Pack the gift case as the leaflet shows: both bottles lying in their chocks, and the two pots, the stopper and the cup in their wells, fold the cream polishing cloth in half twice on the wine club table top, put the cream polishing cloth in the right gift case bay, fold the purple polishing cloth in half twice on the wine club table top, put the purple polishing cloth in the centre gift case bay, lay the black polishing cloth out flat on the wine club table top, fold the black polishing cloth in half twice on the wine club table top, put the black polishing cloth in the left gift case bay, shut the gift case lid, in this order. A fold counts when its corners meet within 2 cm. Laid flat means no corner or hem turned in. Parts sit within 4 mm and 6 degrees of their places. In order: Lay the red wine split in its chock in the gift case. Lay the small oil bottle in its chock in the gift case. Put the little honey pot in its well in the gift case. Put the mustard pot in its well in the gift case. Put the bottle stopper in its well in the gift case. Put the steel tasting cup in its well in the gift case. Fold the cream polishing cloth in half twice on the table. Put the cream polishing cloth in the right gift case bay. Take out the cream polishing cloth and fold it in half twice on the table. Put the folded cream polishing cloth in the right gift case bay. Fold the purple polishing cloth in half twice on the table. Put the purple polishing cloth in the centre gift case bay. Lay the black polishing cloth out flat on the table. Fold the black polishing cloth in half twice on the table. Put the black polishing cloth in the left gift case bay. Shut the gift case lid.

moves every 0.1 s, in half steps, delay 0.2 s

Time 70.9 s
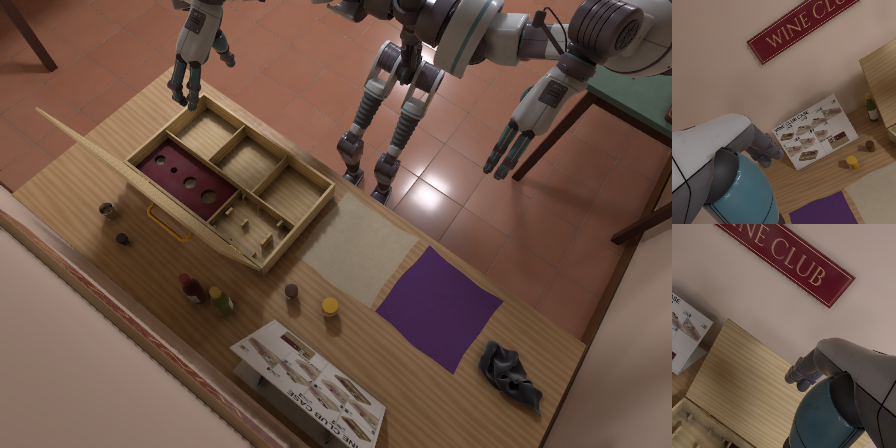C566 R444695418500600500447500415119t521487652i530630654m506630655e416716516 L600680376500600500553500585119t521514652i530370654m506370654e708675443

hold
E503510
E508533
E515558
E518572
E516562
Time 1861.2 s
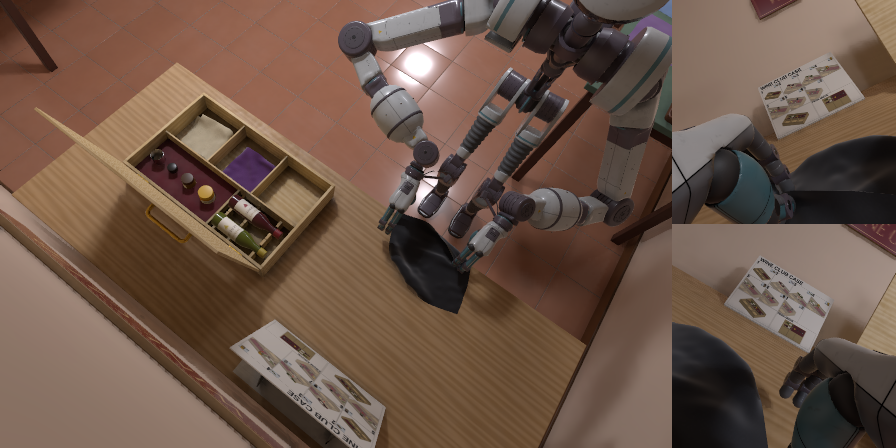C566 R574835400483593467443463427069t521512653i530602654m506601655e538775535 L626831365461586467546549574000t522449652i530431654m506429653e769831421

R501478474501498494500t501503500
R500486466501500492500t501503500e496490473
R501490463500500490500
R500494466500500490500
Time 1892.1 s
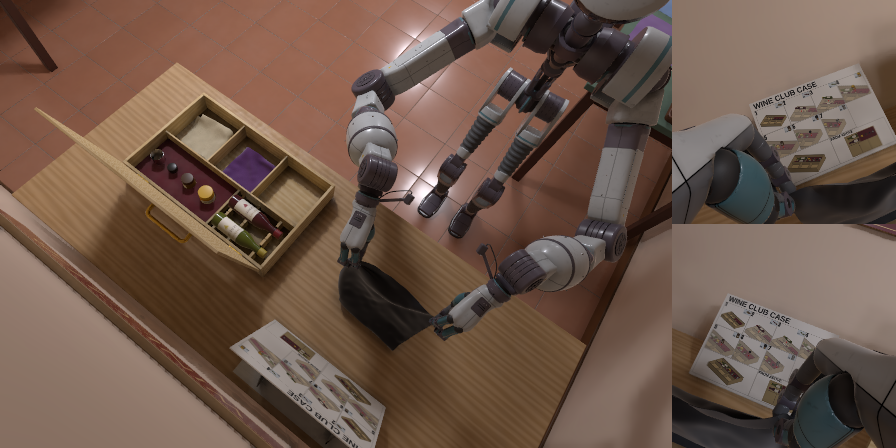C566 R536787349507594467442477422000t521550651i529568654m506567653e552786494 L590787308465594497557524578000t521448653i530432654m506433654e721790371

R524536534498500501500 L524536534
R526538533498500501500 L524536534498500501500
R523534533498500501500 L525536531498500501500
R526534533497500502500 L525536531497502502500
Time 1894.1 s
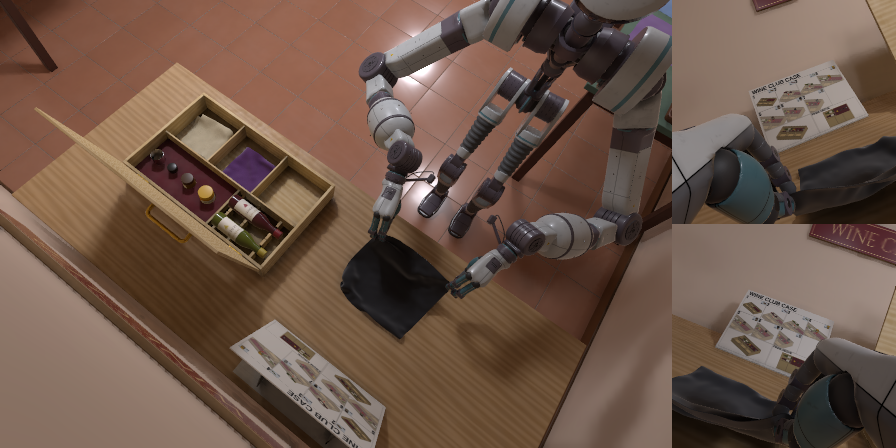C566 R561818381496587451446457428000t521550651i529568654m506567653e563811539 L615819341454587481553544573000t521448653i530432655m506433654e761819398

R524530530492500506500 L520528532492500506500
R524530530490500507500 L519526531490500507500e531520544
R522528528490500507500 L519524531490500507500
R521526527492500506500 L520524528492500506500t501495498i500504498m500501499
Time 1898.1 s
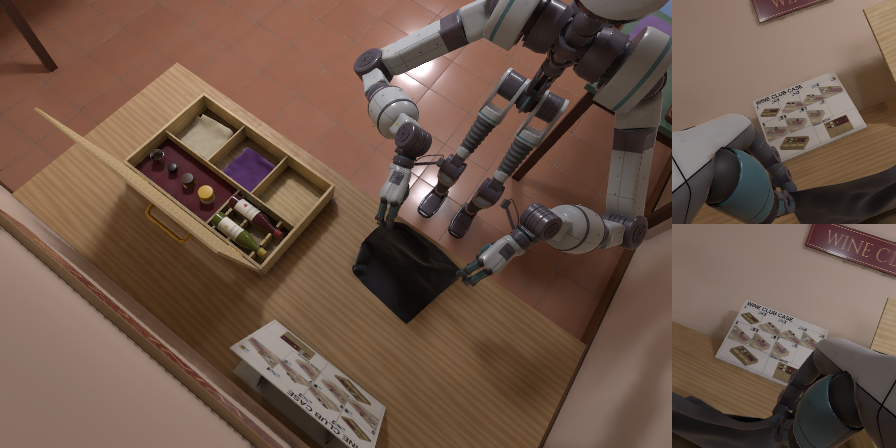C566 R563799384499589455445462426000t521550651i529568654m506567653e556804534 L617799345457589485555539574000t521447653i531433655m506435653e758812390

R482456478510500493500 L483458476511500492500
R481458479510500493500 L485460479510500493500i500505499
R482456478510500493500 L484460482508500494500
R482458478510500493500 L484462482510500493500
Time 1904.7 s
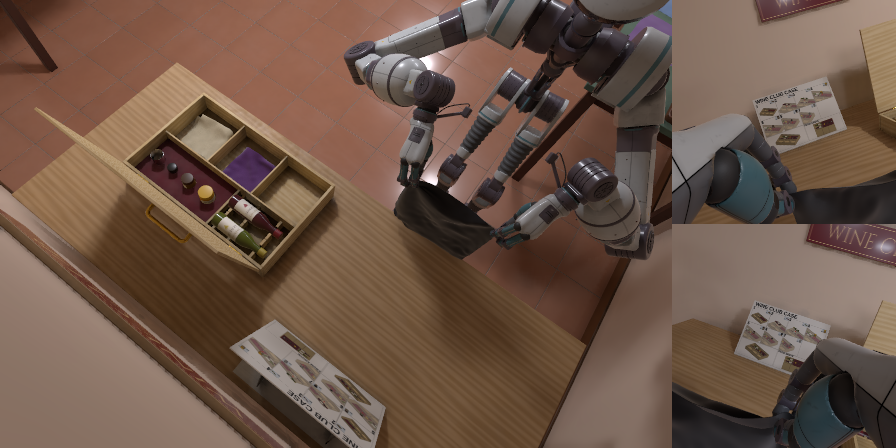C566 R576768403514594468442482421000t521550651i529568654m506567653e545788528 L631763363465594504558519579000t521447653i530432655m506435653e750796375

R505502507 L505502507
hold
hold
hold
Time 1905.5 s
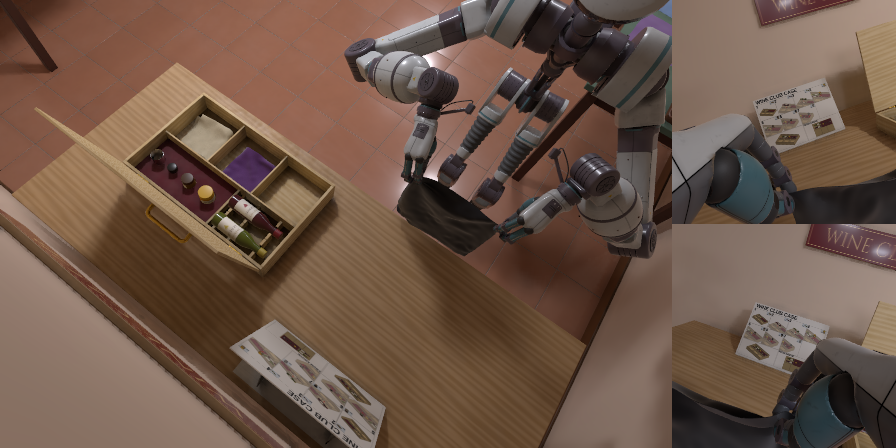C566 R579769407513593466442480421000t521550651i529568654m506567653e546790532 L633764366464593503558520579000t521447653i530432655m506435653e753797376

R491520491 L493518490
R488530486501500494500 L490528483506502501500
R486534483501498492500 L488532479508502501500
R483536480504498492500 L484534474509500499500
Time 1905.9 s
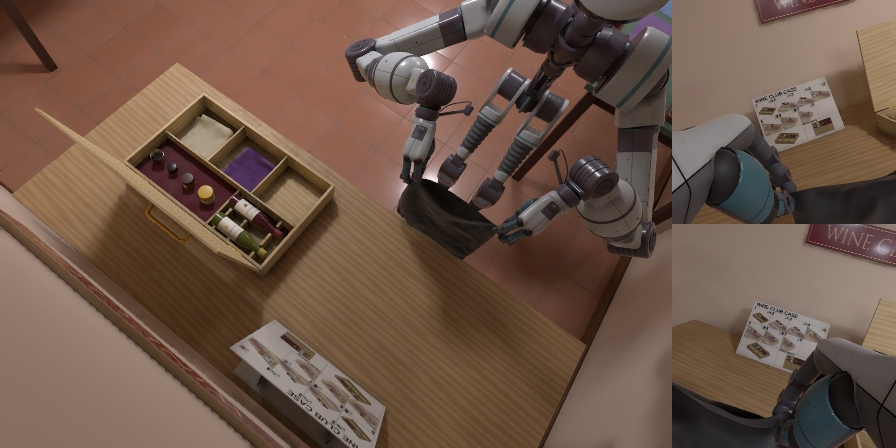C566 R578771406514593467441481421000t521550651i529568654m506567653e546790533 L633766366464593504558519579000t521447653i530432655m506435653e753798377

R481532477506500491500 L480532472509500496500
R481532474509500491500 L478530469511500495500
R479532471511500492500 L477532467511500492500
R478530469511500492500 L476532466511500492500
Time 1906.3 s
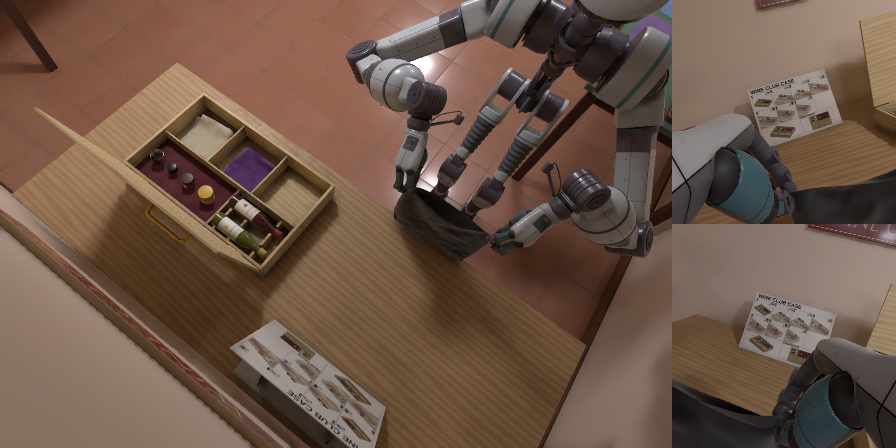C566 R575778402520593469441487420000t521550651i529568654m506567653e548793533 L630772361465593510559514580000t521447653i530432655m506435653e752800378

R477528467511500492500 L476532466511500492500
R477530467511500492500 L476534466511500492500
R477530467510500493500 L474532467510500493500t501495498i499506498
R476532470510502493500 L474534467508500494500t501496499i499505499
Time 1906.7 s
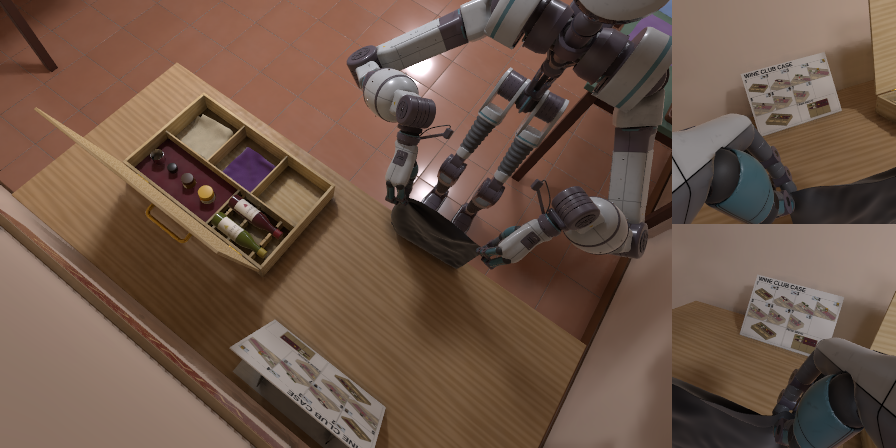C566 R571785396526594477441497419000t521551651i529568654m506567653e548794527 L625779354470594518560503580000t521447653i530432655m506435653e747800377

R478536472508502494500 L476536466508498494500
R478534472508500494500 L476536466508498494500
R479534471508500494500 L476536466508500494500t502495498i500505498
R478534469508500494500e503496473 L476536466509500491500t502493498i500506498
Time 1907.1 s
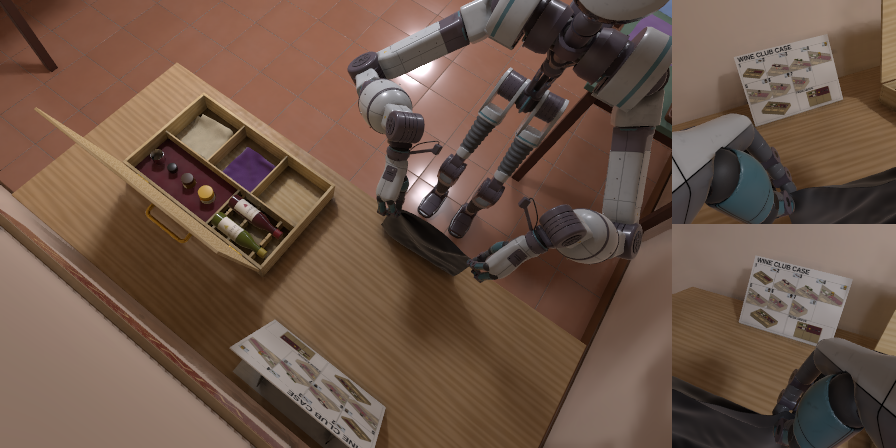C566 R566791390531594484440506420000t521551651i529568654m506567653e549794521 L620786348475594525559494580000t520448653i530433655m506435653e742800376

R477536467510500493500 L476538466509500491500t502494498i500505498
R475534469510500493500 L474536467508500494500t502493498i499506498
R478534469508500494500 L475538469508500494500t502492498m500501500
R478534472508502494500 L477538467508498494500t502493498
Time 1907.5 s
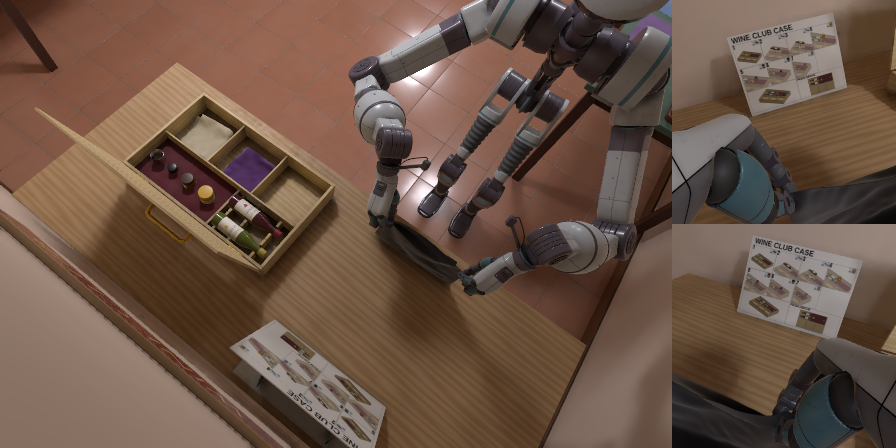C566 R562798384536593491441514420000t521551651i529568654m506567653e550794515 L615794341481593531559485579000t520447653i530433655m506435653e735798375

R478532472508502494500 L476536470508498494500t502492498
R478530472508500494500 L478534472508500494500t502491497i500508497m500502499
R478530472508500494500 L478532472505500494500t502490497i500509497
R480530472508500494500 L478532472505500494500t502494498i500506498m500501500
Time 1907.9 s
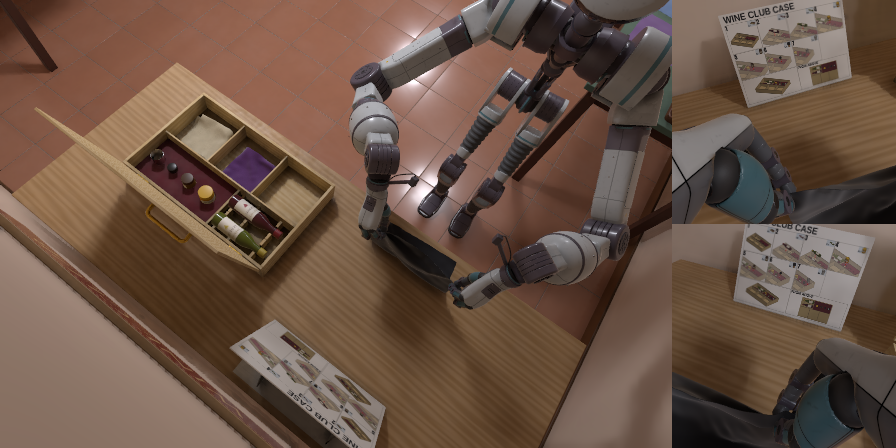C566 R558805378540591497442523422000t521551651i529568654m506567653e552794508 L610801335485591538558477578000t520447653i529433655m506435654e729798375

R481532474507500495500 L479532471508500494500t502493498i500507498m500501500
R481532474507500495500 L479534471508500494500t502494498i500506498
R481532474508500494500 L479534471508498494500t502495498
R479530473508502494500 L482532471507498495500t502493498i499506498
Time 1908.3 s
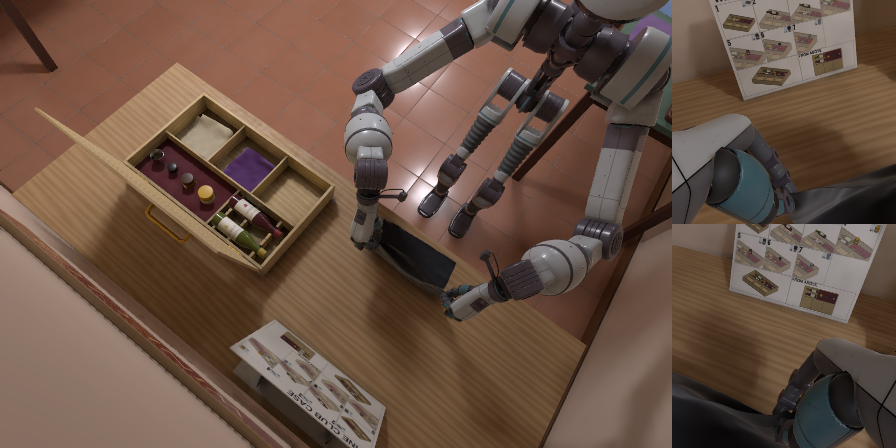C566 R553812373545589502444530423000t521551651i529568654m506567653e553793501 L606808329489590543557470576000t520447653i530433655m506436654e722795374

R480530475507502495500 L481534474507500495500t502492497i499507497
R481528477507500495500 L483534476505500494500t502490497i499508497m500502499
R483524476507500495500 L481530477505500494500t502489497
R482524478508500497500 L482530478504500495500t502488496i499509497
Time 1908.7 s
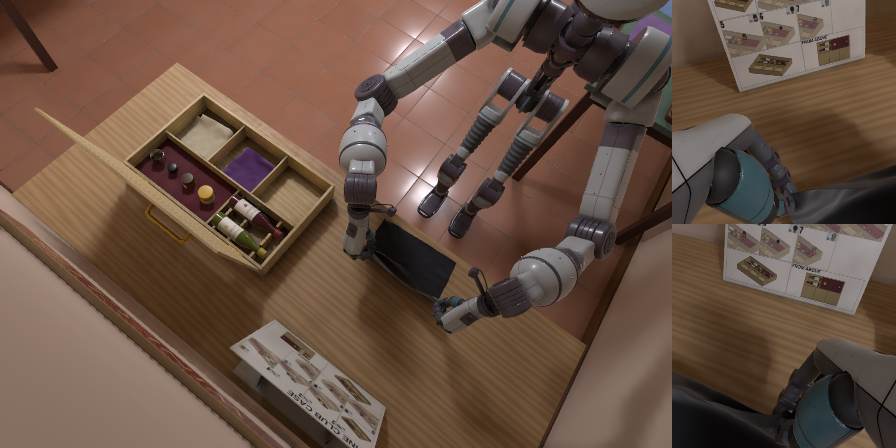C566 R550818368549587507445537425000t521551651i529568654m506567653e555791493 L602815323493587549556463574000t520447653i530433655m506436654e714793374

R484528482506500498500 L485530479505500497500
R486524480505500497500 L486530480505498497500
R486526480505500497500 L486528480505498497500t502490496
R486524480505500497500 L483526480504500495500t502489496i500510496
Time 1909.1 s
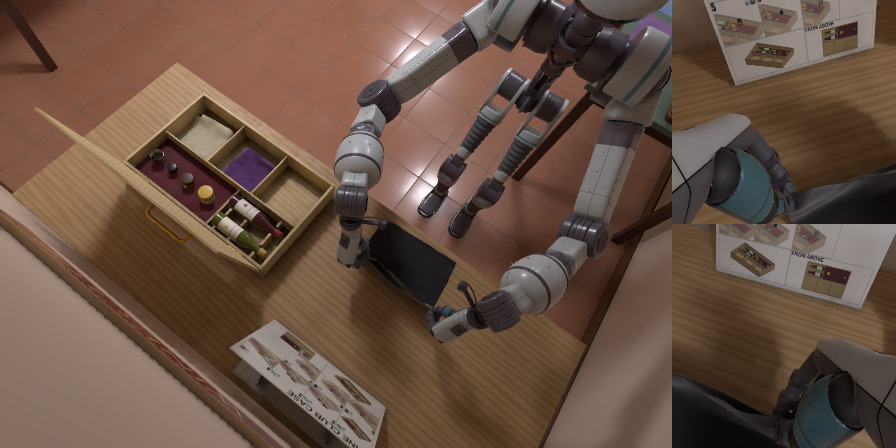C566 R546823363552585512447543427000t521551651i529568654m506567653e557789486 L598822319496585553554457572000t520446653i529432655m506436654e707789373

R487524482506500498500 L483528480504500495500t502491497i500509497
R488522484503502498500 L486524480503500498500t502491497i500508497
R490520485503502498500 L487524485503500498500t502490497
R491518487 L491522487t502491497
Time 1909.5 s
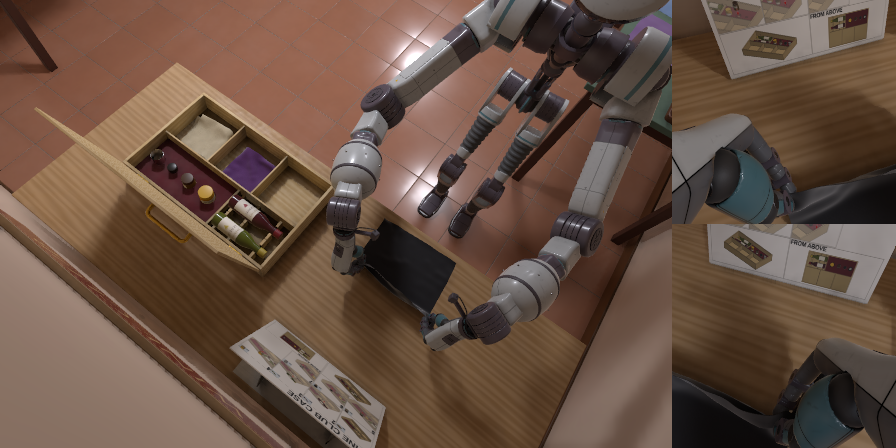C566 R543828359554582516448548429000t521551651i529568654m506567653e560787479 L595827315499583556553453571000t520447653i530433655m506436654e699785373

R494516487503500500500 L491518487500500497500t502493498i500507498m500501500
R493520490503500500500 L494522487t502494498i500506498
R492518489502500499500 L492518489502500499500t502495499i500505498m500499500
R493514490502500499500 L493514493502500499500m500500499
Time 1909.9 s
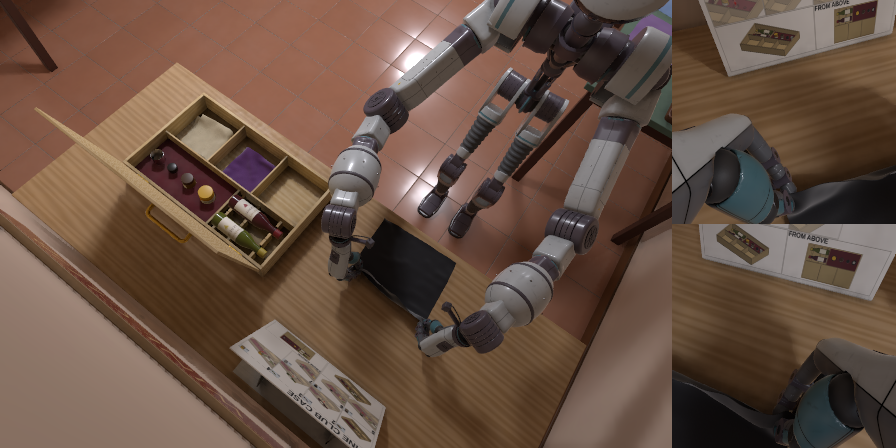C566 R542832357556581517448550430000t521551651i529568654m506567653e562785474 L593832312500581558552450569000t520447653i530433655m506436654e693781374

R495508493 L494508495
R499504498 L498504497m500501500
R500502500500500500500 Li499506498
hold
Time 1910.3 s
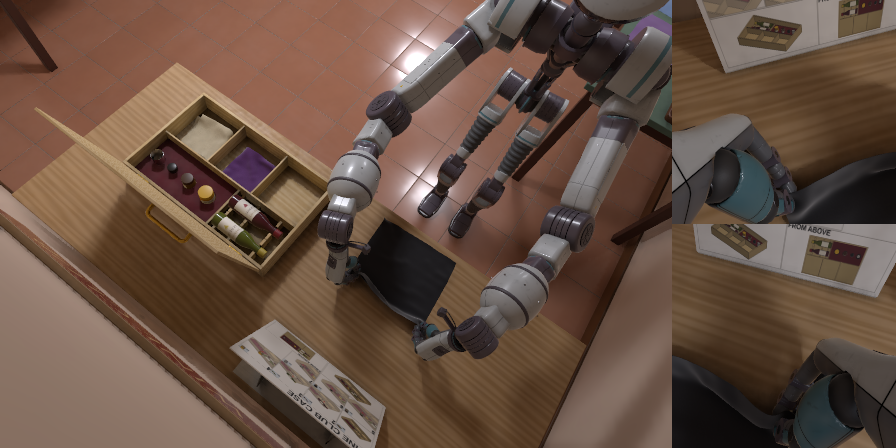C566 R540835355556580518449552431000t521551651i529568654m506567653e563783470 L592835310501580560552449569000t521446653i530432655m506435653e689778374

hold
hold
hold
hold
hold
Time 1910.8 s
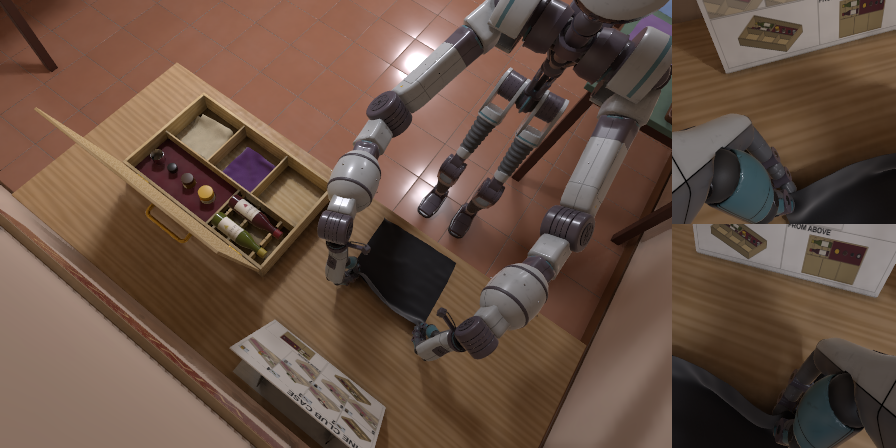C566 R540836355557580518449552431000t521551651i529568654m506567653e563783470 L592835310501581559552449569000t520446653i530432655m506436654e689778374

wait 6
Rt502514495i500489496m500496498 Lt502491497i500509497m500502499
R500498500t503520492i500485494m500495497 L500502500t502489496i500510497m500503499
Rt502514495i500490496m500497498 L502502499500498497500t502494497i500507497m500500499
R499496498t501501500i499499499m500503501 Lt501499499i499504498m500499500
Rt500492502i499505501m500507502 Lt501507500i499498499m500494501
R500498497t500491502 L499502498498500501500t501505501i499500500m500498501
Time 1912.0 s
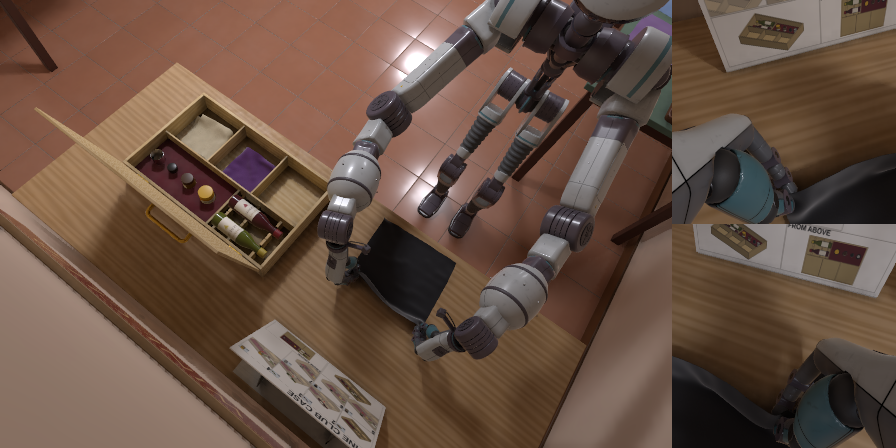C566 R540835355556580518449552431000t521552651i531567654m506566652e563783470 L592835310501580559550448569000t520447653i531433655m506436654e688778374

R500498497500500503500t501488502i500508501m500507501 Lt502508501i500497500m500495501
Rt500495501i500503500m500502500 L499500498498500501500t501504500i500498500m500498500
R499498498498500501500t500496500i500504500m500503500 L498496497498500501500t500505500i500495500m500495500
R496500498t500499500 L498498497498500501500t500506500i500493500m500493500
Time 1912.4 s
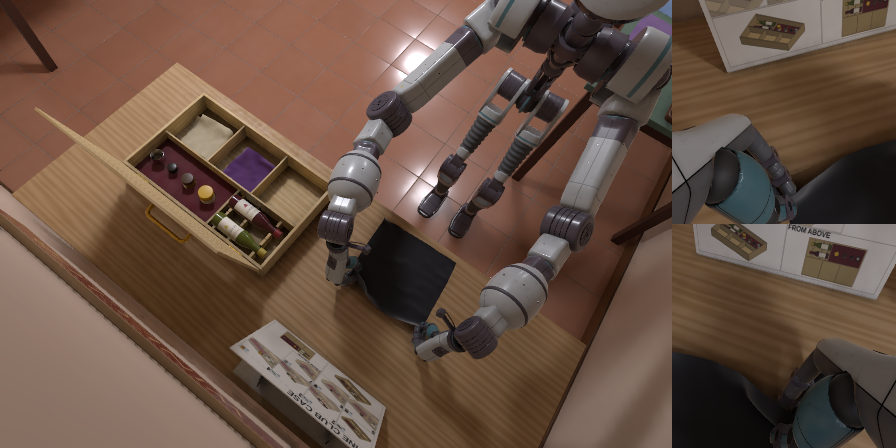C566 R540835354556581518449551431012t521542653i530574655m506574654e563783470 L592836310501581559551449570002t522453653i530431655m506431655e688778374

R495502496498500501500 L497500495498500501500
R495502493497500502500 L498502494497500502500
R495504493495500503500 L496502491495500503500
R493504493495500503500 L497504490495500503500
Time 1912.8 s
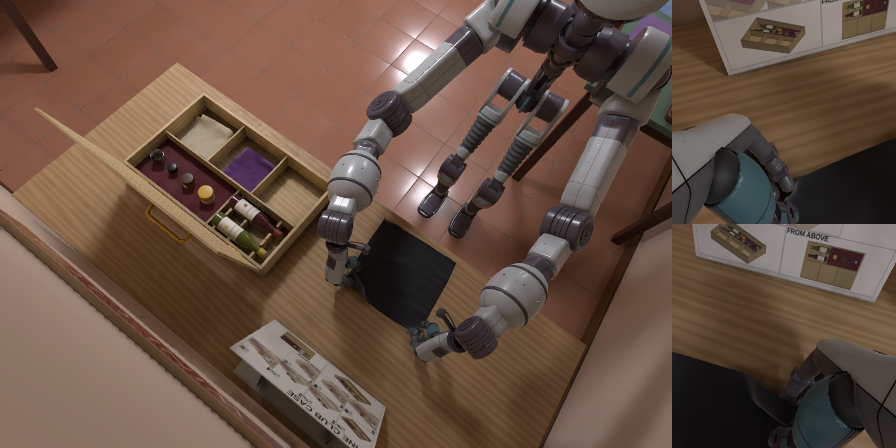C566 R539835354555582517448550430016t521540653i530576654m506576654e563782470 L591835309500582558551450570015t522459653i530425654m506424655e688778374

R491502494495500503500 L495502489495500503500
R490502493495500503500 L495502489495500503500
R489504491493500505500 L494502487495500503500
R487502489493500505500 L495502486493500505500
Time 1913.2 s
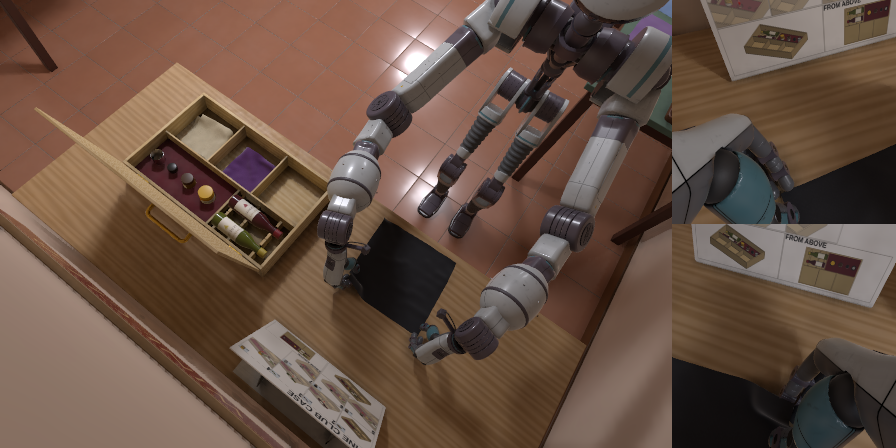C566 R538835352553583515447546429016t521540653i530576655m506576654e564783470 L590836307498584555552454572016t522460653i530424655m506424655e688778374

R487502489495500503500 L495502486493500505500
R486500488495500503500 L495502486495500503500
R487498489495500503500 L492498486496500505500
R487494489493500505500t500499500m500501500 L491496487493500505500t500501500i500499500m500499500
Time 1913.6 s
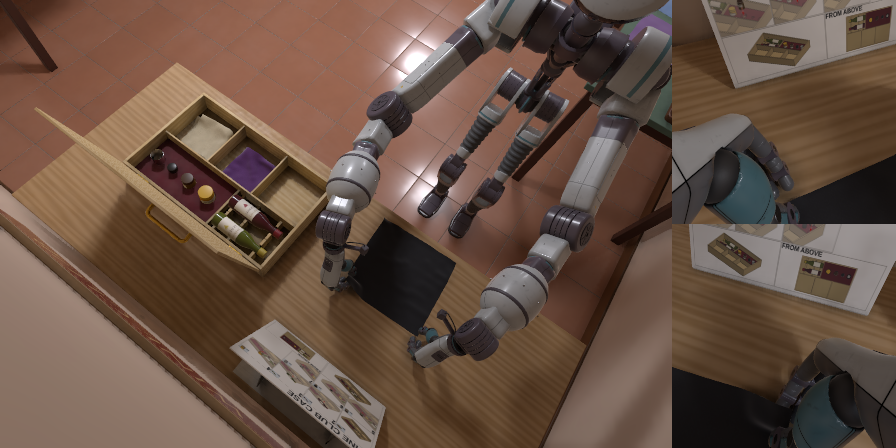C566 R535836350551585512446542427016t521540653i530576655m506576654e564783470 L589836304496586552554458573016t522460653i530424655m506424655e688778374

R490490490493500505500 L494492487493500505500
R491486491493500505500t500498500i500501500m500502500 L496488488493500505500
R491480494492500506500t500499500 L497480490492500506500t500502500i500499500m500499500
R494476499493500507500t500498500i500502500m500502500e485502523 L501476494492500506500i500499500m500499500e529512492
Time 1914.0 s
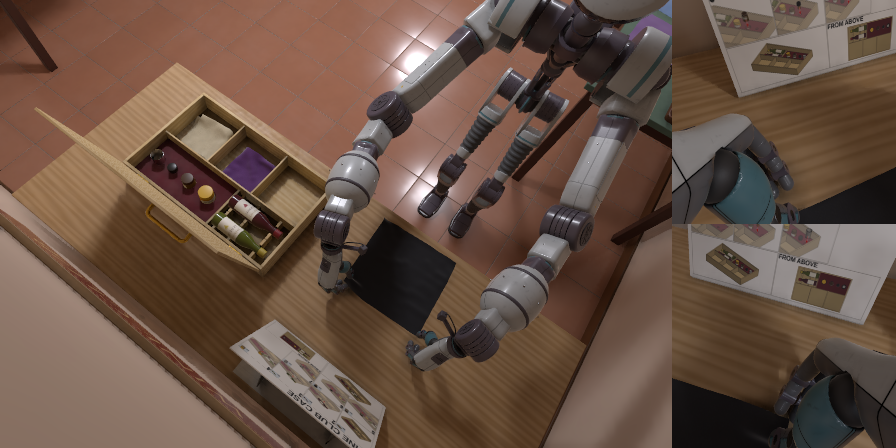C566 R533835347549587508445538425017t521539653i530576655m506577654e564782469 L588835301493587548555463575017t522460653i530423655m506423655e688777374

R499472506493500507500i500502500m500502500 L506472501492500506500t500503500i500498500m500498500
R501466509491500509500i500502500 L509466506492500506500t500501500
R506466513490500507500t500497500i500503500m500503500 L512466514489500505500t500503500i500497500m500496500
R510464517491500509500t500498500i500502500m500501500 L514464517489500505500t500501500i500499500m500499500
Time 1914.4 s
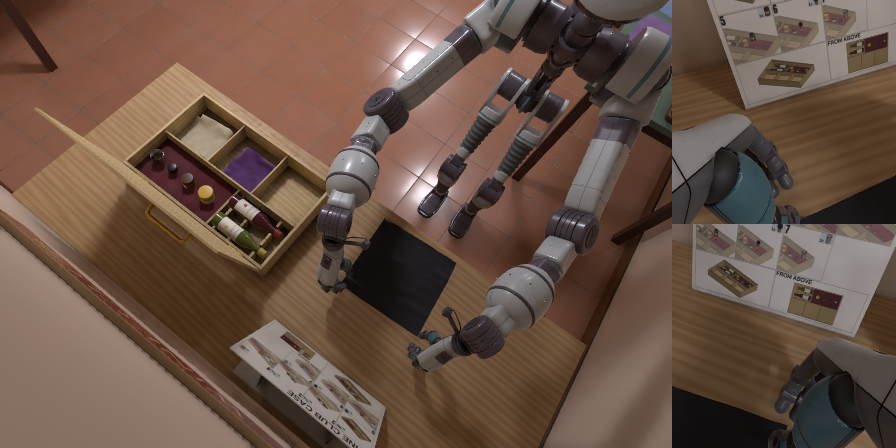C566 R532829347544590503443531423021t521537653i530579654m506579654e561782473 L588830300490590543556470577021t521463653i530422655m506422655e693779372

R513464518491500509500t500496500i500504500m500504500 L518464522489500505500t500504500i500496500m500496500
R512464521491500509500t500498500i500501500m500501500 L518464522490500507500t500501500i500499500m500499500
R511462522491498509500t500496500i500504500m500504500 L519466521489502505500t500504500i500496500m500496500
R512462521491498509500t500499500i500501500m500501500 L518466519489502505500t500501500i500499500m500499500
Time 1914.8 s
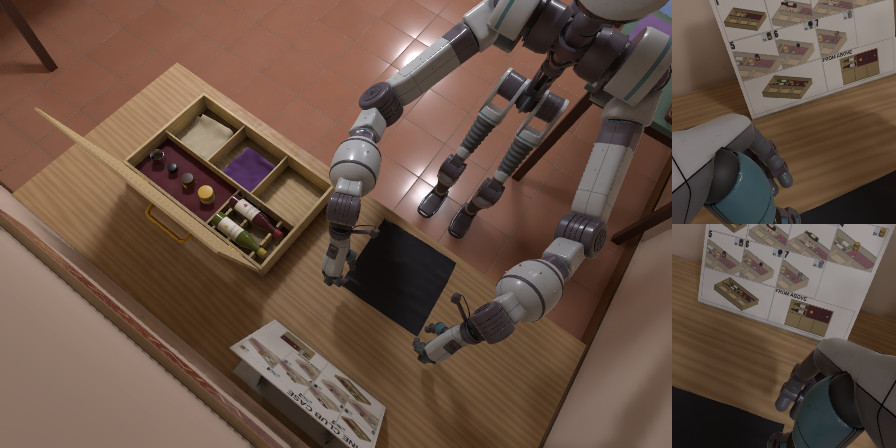C566 R533822350537593497441521422028t521534653i530582654m506582654e558786481 L591822303486593535557479579027t521465653i530419655m506418655e703786372

R512464521491498509500t500496500i500505500m500505500 L519466523491502504500t500504500i500496500m500496500
R515468521493500507500t500499500i500501500m500501500 L520466525491500504500t500501500i500499500m500499500
R516472523493500507500t500495500i500504500m500504500 L521470527489500505500t500504500i500496500m500496500
R517476524493500510500t500498500i500501500m500501500 L522476528489500505500t500501500i500499500m500499500
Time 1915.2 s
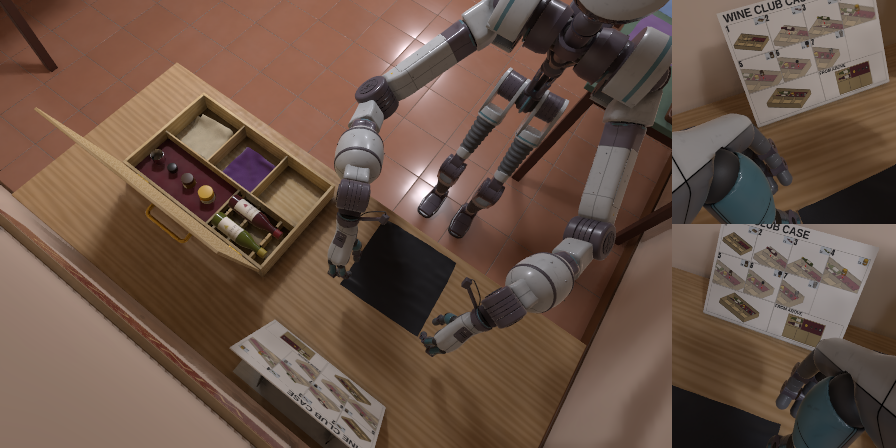C566 R536815354531595492441512420034t521531653i530585655m506585654e555788489 L595815307483595527558487580032t521468653i530416655m506415655e712790372

R520482528493498510500t500495500i500504500m500504500 L525484531489502505500t500504500i500496500m500496500
R521488529491500509500t501499500i500501500m500501500 L523486533489502505500t500501500i500499500m500499500e548516505
R524490530491500509500t501496500i500504500m500504500 L524490534491500504500t500505500i500496500m500496500
R524492530491500509500t500499500i500501500m500501500e492510545 L525490536491500504500t500501500i500499500m500499500
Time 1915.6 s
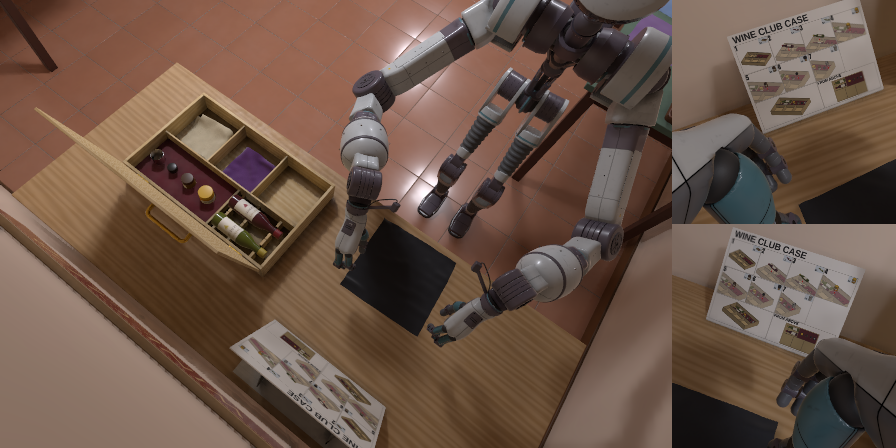C566 R539810360524596486441503420040t521528653i530588655m506588654e553790497 L599811313479596519559497581038t521471653i530413655m505412655e722795373

R526492530491498509500t500495500i500505500m500504500 L525494539489500505500t500505500i500496500m500496500
R525494531494500509500t500499500i500501500m500501500 L524492537489500505500t501501500i500499500m500499500
R525492531494500509500t500496500i500504500m500504500 L523490535489500505500t501504500i500496500m500496500
R521492529493500507500t500499500i500501500m500501500 L524490534491502504500t500501500i500499500m500499500
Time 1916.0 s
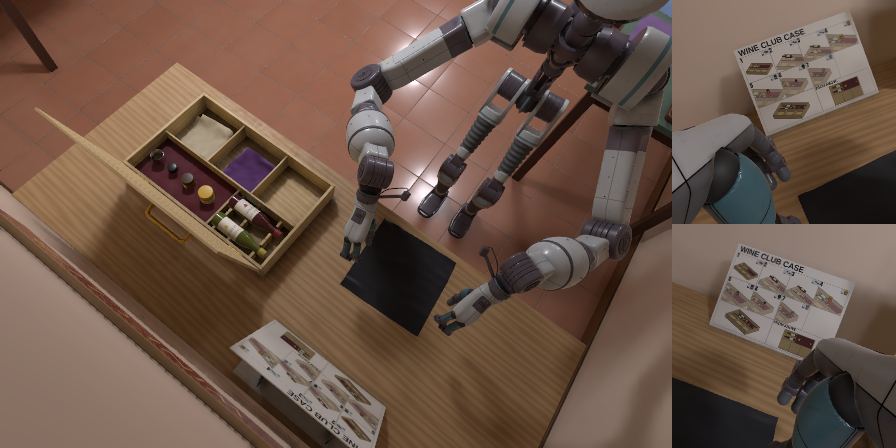C566 R544808366518596480441494420047t521525653i530592655m506591654e552793507 L604809320476596510558506581044t521474653i530410655m505409655e732799376

R516494523493498507500t500496500i500503500m500504500 L520494528492502503500t500504500i500496500m500496500
R513498515i500502500 L511496519494500502500t500504500i500497500
R505500507498500501500
R501502502 L501500502
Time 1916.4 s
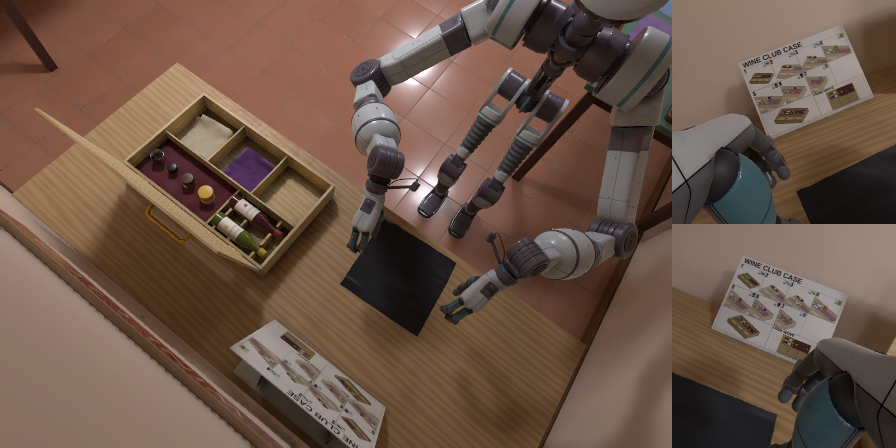C566 R548807371511596475441486420052t521522653i530594655m505594655e552796514 L608807326473596504559513580050t521477653i530407655m505406655e740802378

hold
hold
hold
hold
hold
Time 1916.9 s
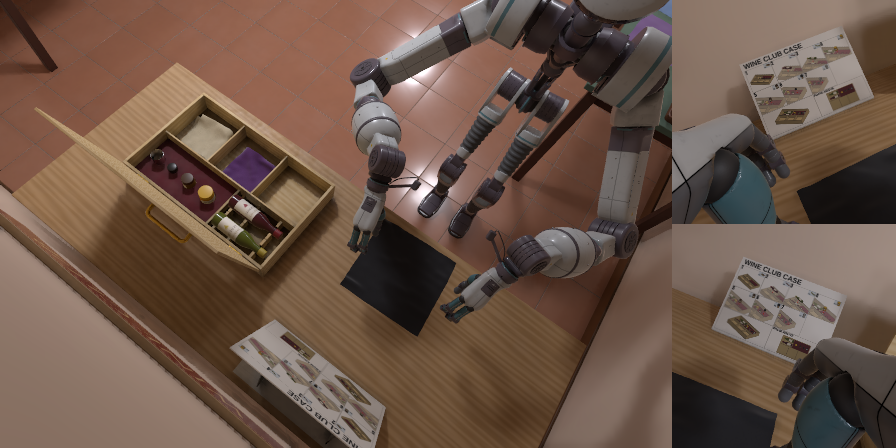C566 R548807371512596475441486420055t521520653i530595655m505596655e552796516 L609807327473596503558514580054t521479653i530405655m505405655e741803379

hold
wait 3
R505504507500500503500 L501504509
R509508513498500504500i500501500 L503510518498500501500t500501500i500499500m500499500
R517514520498500504500 L504516529496500501500
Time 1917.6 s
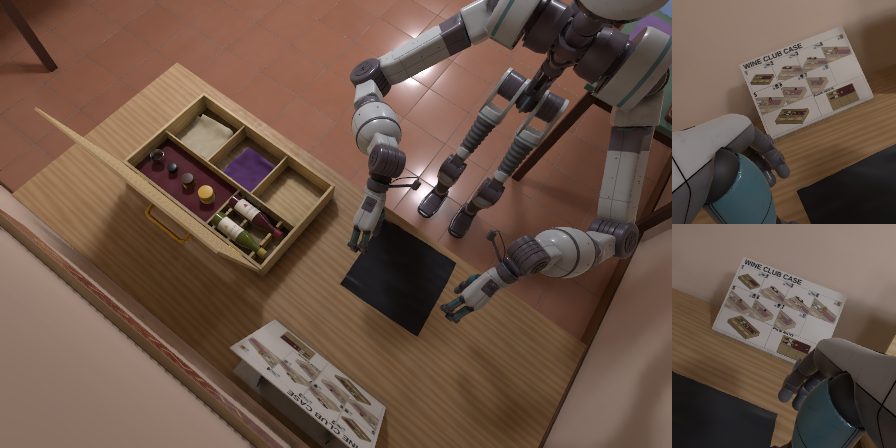C566 R548807371512596475441486420055t521520653i530595655m505596655e552796516 L609807327473596503558514580055t521479653i530405655m505405655e741803379

R519514523498502504500t500499500m500501500 L502516538493500500500
R522516524497502507500i500501500 L503518542493500500500t500501500i500499500
R520520525497500507500t500499500 L504520544494500502500t500501500m500499500
R520520525497500507500 L506520543494500502500
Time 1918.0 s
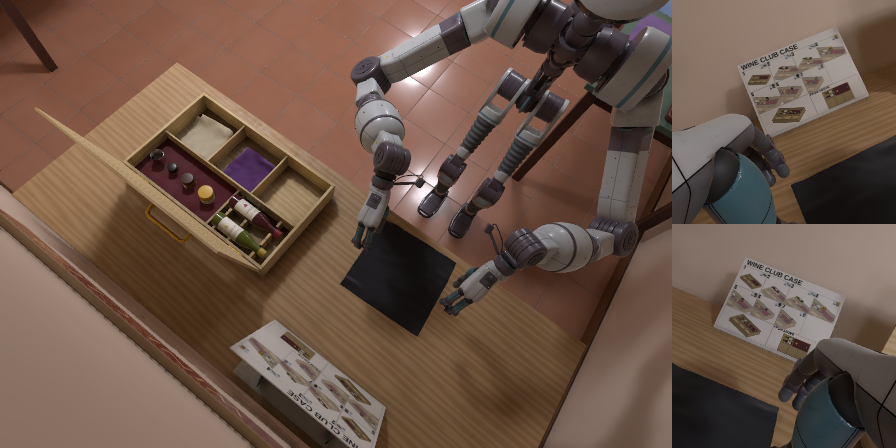C566 R551809375508596473441483421056t521520653i530596655m505596655e553798520 L609810333472596500558517580056t521480653i530404655m505404655e743806381

R520520525496500505500t500499500i500501500m500501500 L505518541494500502500t500501500i500499500
R522518524498500504500e504508529 L503518539493500500500e518514514
R521518522499500506500t500499500i500501500e503506525 L505520538493500500500t500501500i500499500m500499500
R519520521497500507500e506508525 L504522537t500501500
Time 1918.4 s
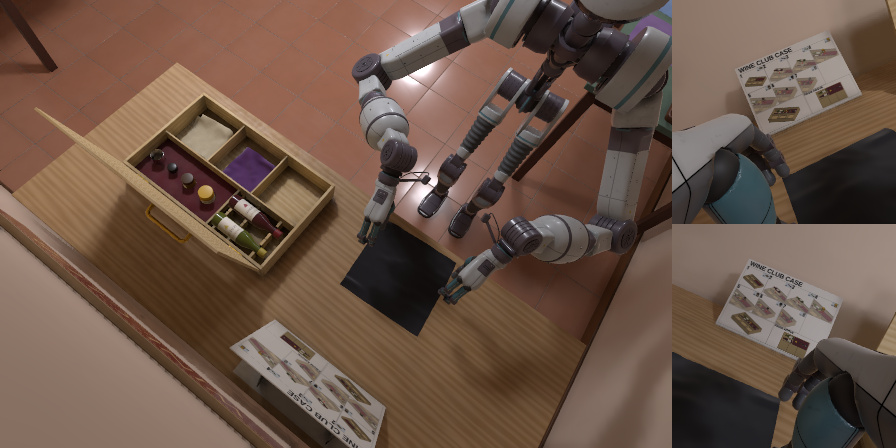C566 R555813380504596471442478422058t521519653i530597655m505597655e554801526 L610814341471596495558521579058t521481653i530403655m505403655e747810386

R518524519497500507500 L503522535496500501500
R514524517 L501524529496500501500
R511526512500500503500 L501528522496500501500
R508530504 L499530513
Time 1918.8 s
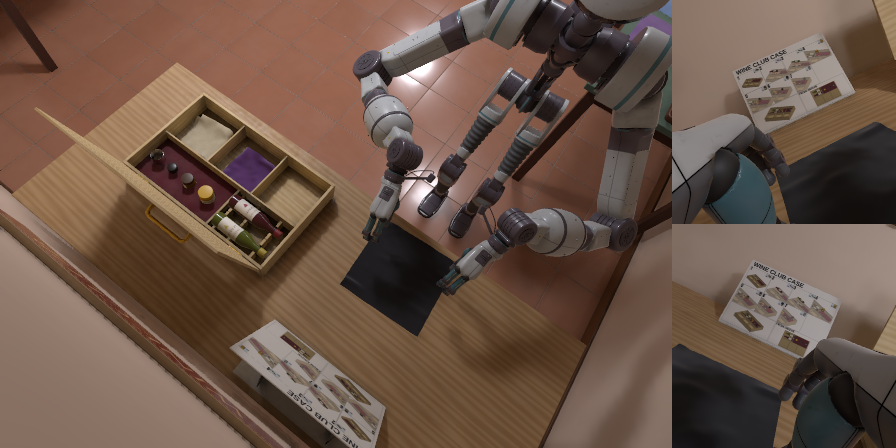C566 R559817385499595469443475422059t521519653i530597655m505598655e555803532 L611818349471595491558525578059t521482653i530403655m505402655e750813389

R504534499 L497534510
R502534496 L496534505
R502532496 L498534504
R503526498 L500526503
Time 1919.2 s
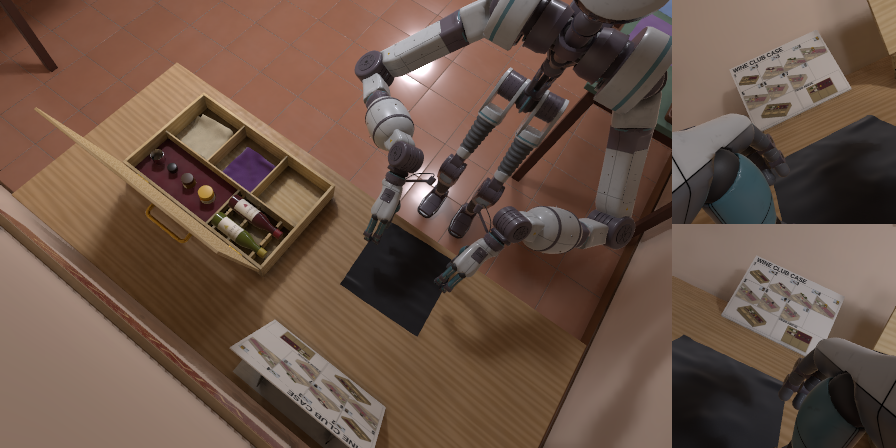C566 R560824386499595469443474422059t521519653i530598655m505598655e557806534 L611824351470595490557526578059t521482653i530402655m505402655e751816393

R502516499 L500516503
R500508500 L501508502
hold
hold
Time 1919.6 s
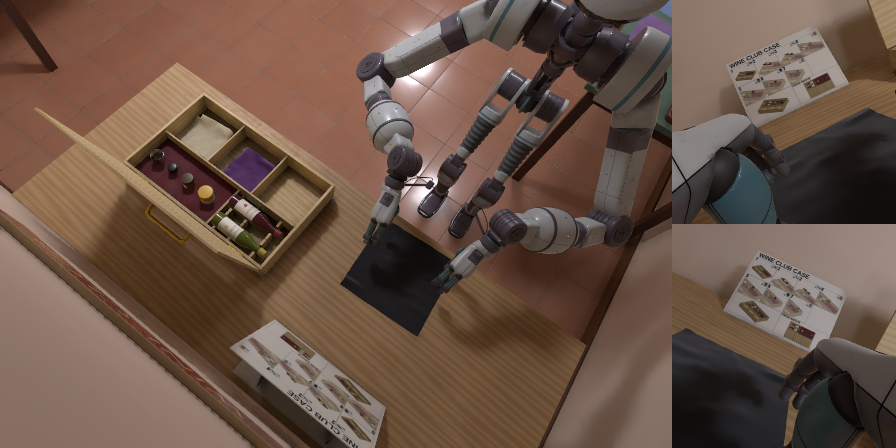C566 R561828385499595469443474422059t521519653i530598655m505598655e559808535 L611829352470595490557526578059t521482653i530402655m505402655e752818395

hold
R500508500 L500508500
R500522500 L500522500
R499534498 L498534501
R499536498 L497536500
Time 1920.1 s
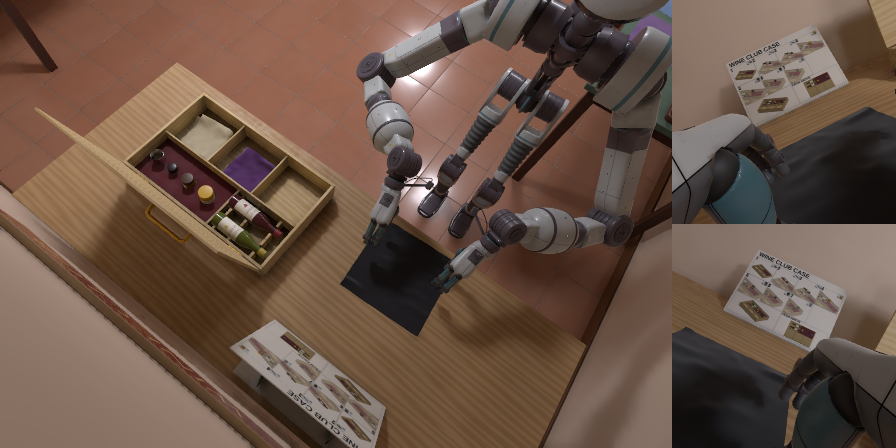C566 R561829385499595469443474422059t521519653i530598655m505598655e559808535 L611830352470595490557526578059t521482653i530402655m505402655e752818395

R502530499 L499530498
R502522499 L499520498
R499514498 L500514500
R499508498 L500508500
